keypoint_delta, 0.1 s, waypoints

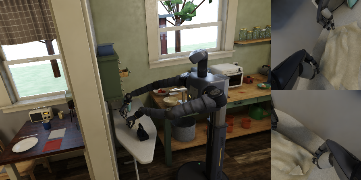R -197 895 1567, 17 97 -16, -92 10 -38, 0, tips 15 39 124, 16 54 125, 7 44 68, -10 41 60, -21 41 54. L -138 887 1365, -20 98 -10, 90 14 -42, 0, tips 15 -40 123, 16 -54 125, 6 -44 68, -10 -42 60, -22 -40 54. Camera 1794, -4 36 93, 99 10 0

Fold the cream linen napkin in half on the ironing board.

R501500500503499501494500498t500492500i499508500m500499503r499500503l501498503 L500499500t500499500i500502499m500500500r500500500l501500500
